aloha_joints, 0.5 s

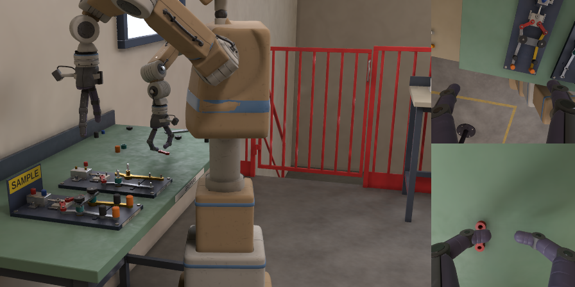R joints 90 60 -123 125 -61 -19 97, 252 -353 886, 0 1 -100, 59 81 0, 30, tips 0 -24 130, 0 23 131. L joints 142 42 -127 117 -75 33 -112, 338 314 1152, 0 0 -100, 0 -100 0, 126, tips 0 75 146, 0 -74 147. Torso joints 591. Base. Camera -13 1616 1472, 3 -96 -27, -100 -3 0
[2.481, 0.732, -2.208, 2.050, -1.301, 0.574, -1.957, 1.00, 0.000, 0.075, 0.146, 0.000, -0.074, 0.147, 1.569, 1.042, -2.152, 2.189, -1.070, -0.329, 1.691, 0.24, 0.000, -0.024, 0.130, 0.000, 0.023, 0.131, 0.591, 0.000, 0.000, 0.000]

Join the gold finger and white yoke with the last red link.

[2.476, 0.730, -2.210, 2.049, -1.298, 0.570, -1.956, 1.00, 0.000, 0.075, 0.146, 0.000, -0.074, 0.147, 1.528, 1.203, -2.151, 2.106, -1.018, -0.322, 1.522, 0.24, 0.000, -0.024, 0.130, 0.000, 0.023, 0.131, 0.593, 0.000, 0.000, 0.000]
